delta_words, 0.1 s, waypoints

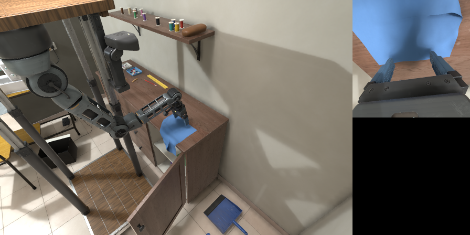R -9 810 875, 15 98 13, -67 1 74, 94. Camera 1650, -4 67 74, 100 5 0

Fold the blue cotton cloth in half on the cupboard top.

R right 3 down 17 away 1 cw 1
